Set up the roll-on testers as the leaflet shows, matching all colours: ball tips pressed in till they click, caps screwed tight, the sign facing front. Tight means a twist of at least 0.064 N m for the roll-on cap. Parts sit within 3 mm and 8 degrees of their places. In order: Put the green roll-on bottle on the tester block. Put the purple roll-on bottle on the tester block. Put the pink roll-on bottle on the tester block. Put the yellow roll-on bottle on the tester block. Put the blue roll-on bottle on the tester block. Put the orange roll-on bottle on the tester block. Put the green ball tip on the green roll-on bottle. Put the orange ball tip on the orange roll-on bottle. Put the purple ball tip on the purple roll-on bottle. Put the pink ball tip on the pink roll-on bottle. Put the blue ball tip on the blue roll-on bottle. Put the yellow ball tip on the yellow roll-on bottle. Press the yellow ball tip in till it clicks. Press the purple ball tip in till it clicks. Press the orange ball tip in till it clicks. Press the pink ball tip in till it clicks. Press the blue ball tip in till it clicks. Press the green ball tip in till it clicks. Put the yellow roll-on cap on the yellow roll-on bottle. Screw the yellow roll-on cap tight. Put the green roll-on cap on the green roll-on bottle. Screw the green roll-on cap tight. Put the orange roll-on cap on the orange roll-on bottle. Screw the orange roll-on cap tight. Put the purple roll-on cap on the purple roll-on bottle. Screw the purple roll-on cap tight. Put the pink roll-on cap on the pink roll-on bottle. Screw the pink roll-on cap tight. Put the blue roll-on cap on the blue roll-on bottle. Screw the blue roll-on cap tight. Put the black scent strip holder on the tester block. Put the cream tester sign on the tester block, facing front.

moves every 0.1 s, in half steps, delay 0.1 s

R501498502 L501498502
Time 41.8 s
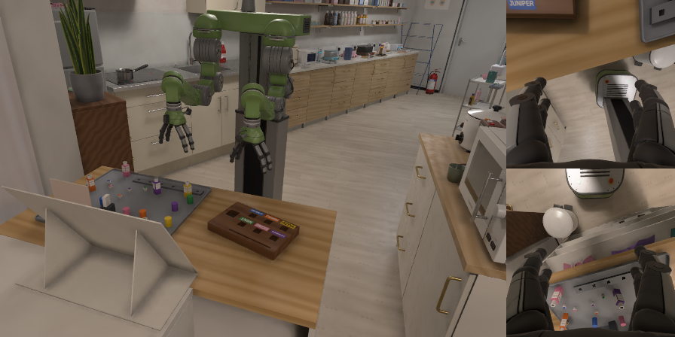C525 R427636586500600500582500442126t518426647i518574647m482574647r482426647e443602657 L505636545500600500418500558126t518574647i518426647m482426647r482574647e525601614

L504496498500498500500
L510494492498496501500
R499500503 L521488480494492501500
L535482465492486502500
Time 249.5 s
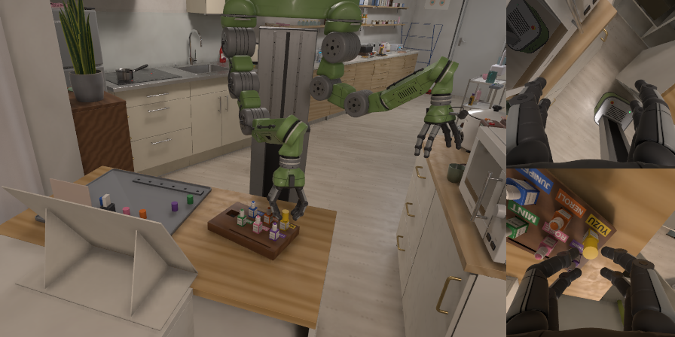C525 R533643471502598483598501518031t518476647i518524647m482523646r482477646e507598553 L661605518514598485409506458126t518574647i518426647m482426647r482574647e608584577

R511498509500388500500
R509498513500388500500
R508498515500390500500
R503498516500390500500
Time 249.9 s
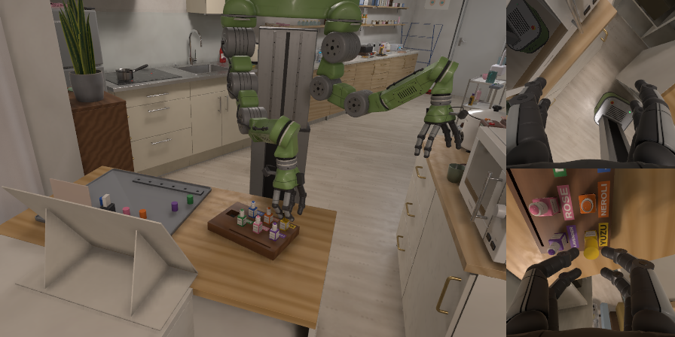C525 R536643473515598490552501585031t518476647i518524647m482523646r482477646e505597552 L661605518514598484409506458126t518574647i518426647m482426647r482574647e608584577

R500498516500388500500e499482477
R499498517500388500500e503480476
R495498518500388500500
R491498516500388500500
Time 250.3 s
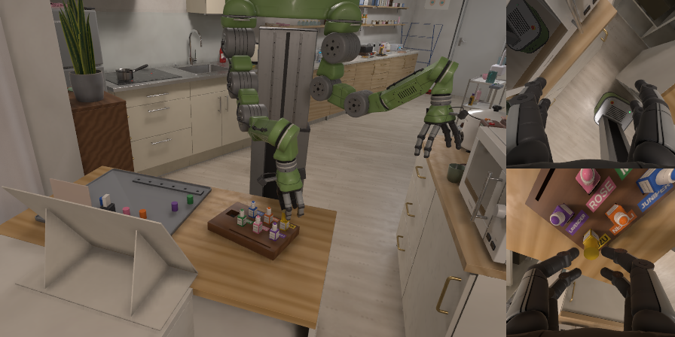C525 R537643476517599505470500596031t518476647i518524647m482523646r482477646e505593548 L661605518514598484409506458126t518574647i518426647m482426647r482574647e608584577

R488498513500388500500
R487498512500388500500
R487496509500388500500
R485498508500388500500
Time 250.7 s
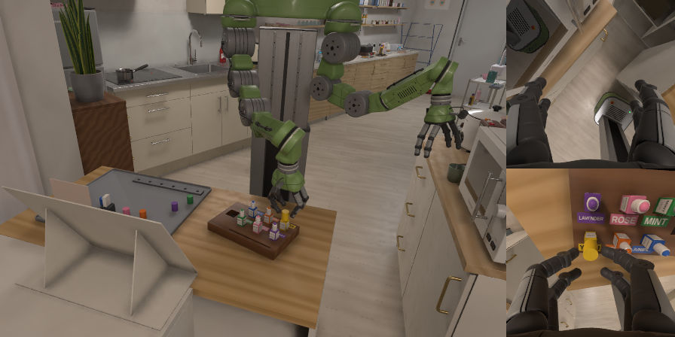C525 R534643479507598516409500541031t518476647i518524647m482523646r482477646e507586544 L661605518514598484409506458126t518574647i518426647m482426647r482574647e608584577

R484498503500392500500
R486498502500412500500
R490498501500438500500
R494498502500466500500
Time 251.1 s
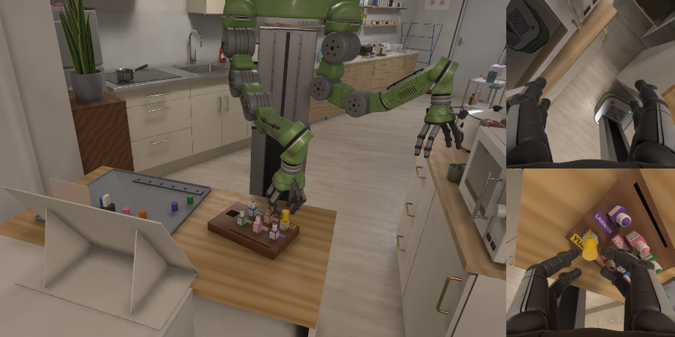C525 R531643479495598517405500470031t518476647i518524647m482523646r482477646e509581542 L662605518514598484409506458126t518574647i518426647m482426647r482574647e608584577

R497498503
hold
hold
Rt500503500i500497500m500498500r500502500
Rt500506500i500494500m500496500r500504500
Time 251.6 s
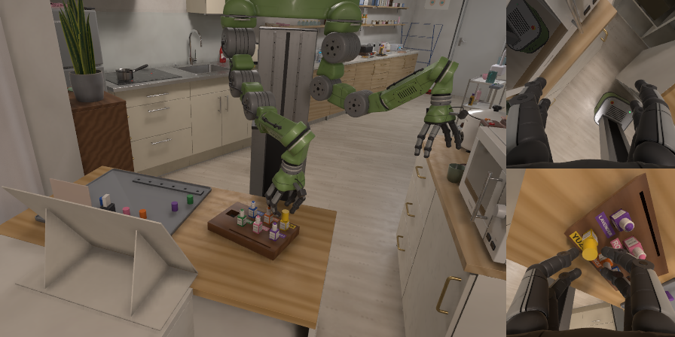C525 R531643479493598517408500461031t518476647i518524647m482523646r482477646e510580542 L661605518514598485409506458126t518574647i518426647m482426647r482574647e608584577

Rm500496500r500504500
Rt500506500i500494500m500496500r500504500
Rt501506500i500494500m500496500r500504500
Rt501501499i500499499m500496500r500504500
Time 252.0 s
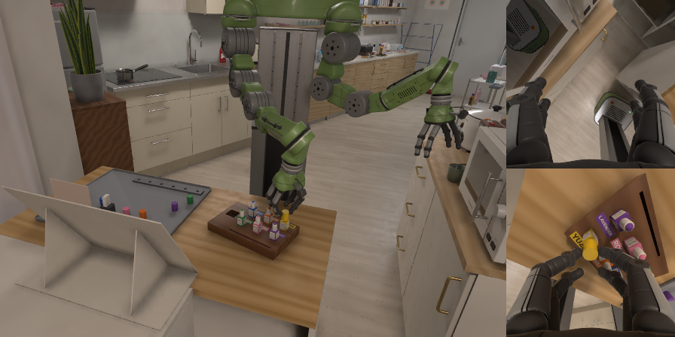C525 R531643479493598516408500461019t518482647i518518647m482519646r482481646e510580542 L661605518514598484409506458126t518574647i518426647m482426647r482574647e608584577

Rt500500499i500499499m500496500r500504500
Rm500496500r500504500
Rm500496500r500504500
Rm500496500r500504500
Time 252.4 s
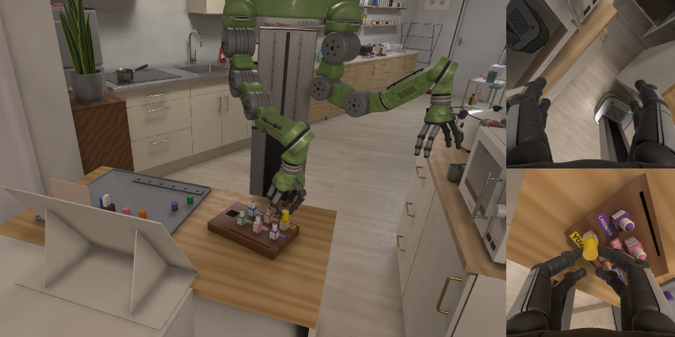C525 R531643479493598516408500462020t518482647i518518647m482514646r482486646e510580542 L661605518514598485409506458126t518574647i518426647m482426647r482574647e608584577

R497498503499502499500i500498500m500499500r500501500
R500498503499514499500t500508497i500488496m500491496r500509496
R503498503500532500500t500515494i500478491m500482491r500518491
R505498506500556500500t500519492i500473487m500478488r500522488
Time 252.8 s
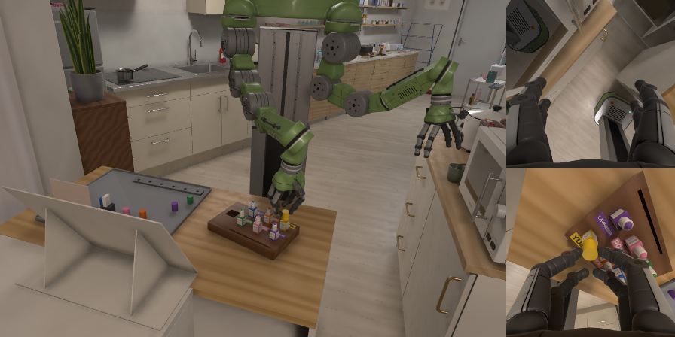C525 R531643479495598517405500469018t518483646i518517647m482508644r482492644e510580542 L661605518514598484409506458126t518574647i518426647m482426647r482574647e608584577

R508498503500576500500i500475488m500483491r500517491
R510498502500592500500t500519492i500474488m500483491r500517491
R510498499500602500500
R510500496499608499500
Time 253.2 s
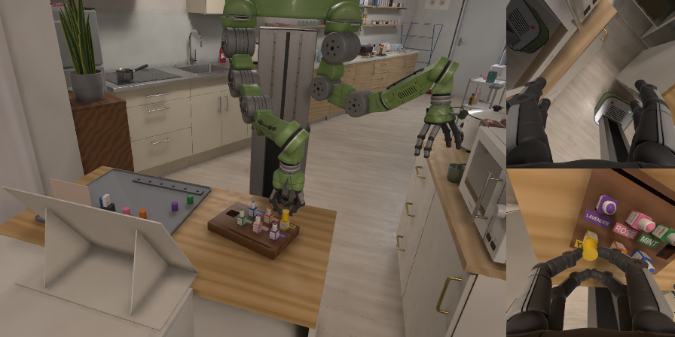C525 R534643479505598517404500529016t518484646i518516646m482505643r482495643e508583542 L661605518514598485409506458126t518574647i518426647m482426647r482574647e608584577

R509498495499608499500
R507498493500608500500
R505498490501608499500
R504500489500608497500
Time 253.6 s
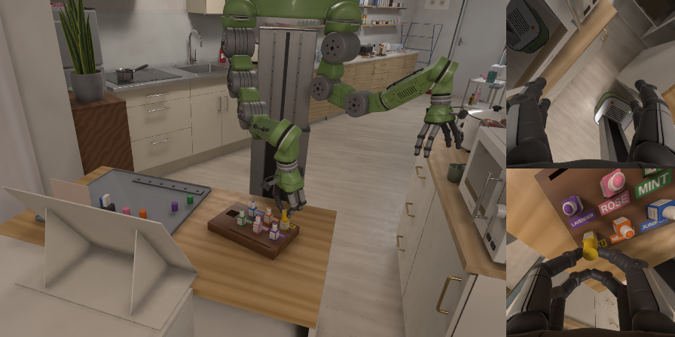C525 R537643477516599507455500590016t518484646i518516646m482505643r482495643e506590546 L661605519514598484409506458126t518574647i518426647m482426647r482574647e608584577

R501500489499608499500
R495500488500608500500
R492498488500610500500
R491498490500610500500
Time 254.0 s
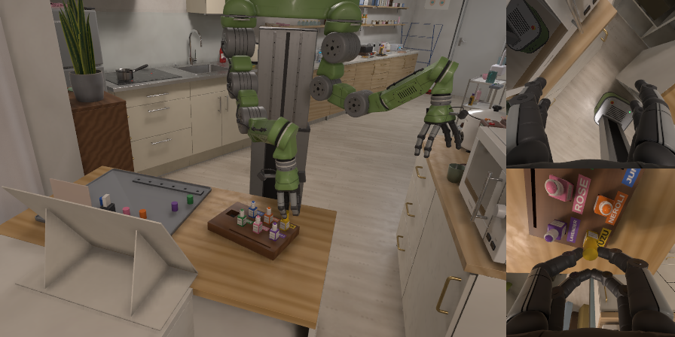C525 R537644473517598493535500594016t518484646i518516646m482505643r482495643e504596550 L661605518514598485409506458126t518574647i518426647m482426647r482574647e608584577

R491498492500608500500
R489498494499608499500
R485500495499608499500
R483500499500608500500
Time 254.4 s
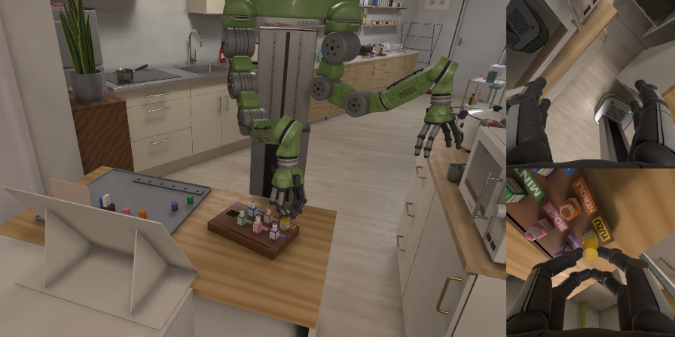C525 R534644471507598483593500538016t518484646i518516646m482505643r482495643e505599553 L662605518514598485409506458126t518574647i518426647m482426647r482574647e608584577

R484498500500608500500
R486498505500608500500
R485498508500608500500
R487498509500608500500
